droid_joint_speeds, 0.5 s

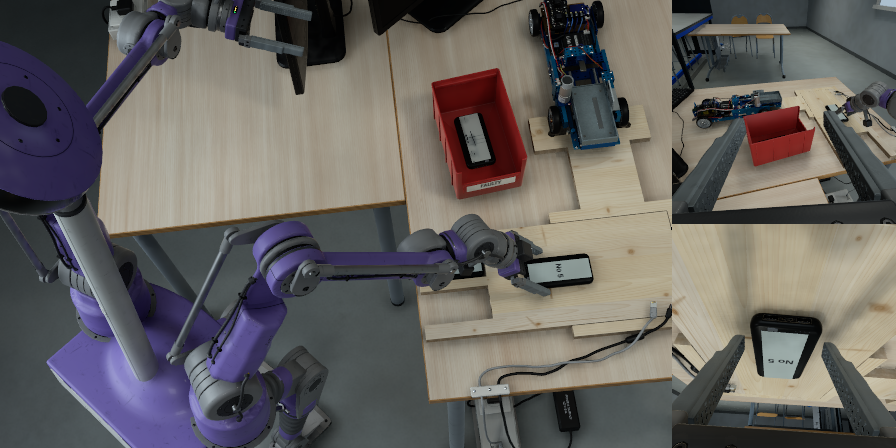R joints 23 26 126 -12 49 29, 514 -467 40, 41 -40 -82, 70 71 1, 80. L joints 16 -2 89 79 73 91, 494 93 408, 50 -82 -27, -83 -54 11, 80. Torso joints 234. Camera -141 -775 1719, 25 38 -89, 65 -75 -13

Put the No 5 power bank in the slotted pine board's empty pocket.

[0.00, 0.03, 0.02, 0.00, 0.00, 0.00, 0.32, 0.00, 0.00, 0.00, 0.00, 0.00, 0.00, 0.00, 0.000]
